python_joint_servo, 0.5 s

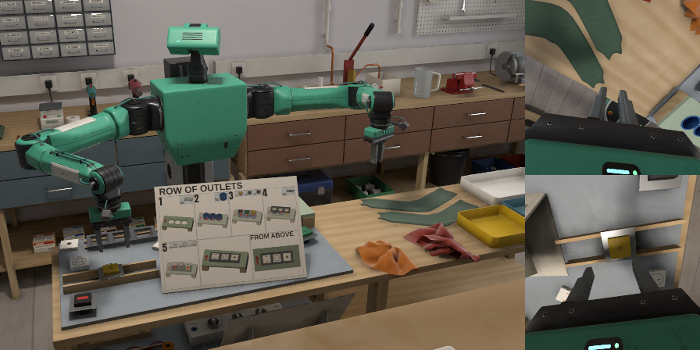R joints 83 66 -82 95 88 -92 33, 586 -440 118, -1 1 -100, -6 -100 0, 64. L joints 92 78 -80 102 -87 101 -138, 517 500 213, 0 -1 -100, 30 -96 1, 20. Torso joints 598. Base. Camera 2071 -631 942, -84 37 -39, 41 91 0
right.servo_j([1.450, 1.145, -1.436, 1.665, 1.532, -1.604, 0.578])
right.gripper.move(0.064)
left.servo_j([1.608, 1.353, -1.392, 1.783, -1.515, 1.770, -2.404])
left.gripper.move(0.020)
torso.move(0.598)
base.move(0.000, 0.000, 0.000)

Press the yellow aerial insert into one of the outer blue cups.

right.servo_j([1.422, 1.125, -1.443, 1.607, 1.505, -1.565, 0.548])
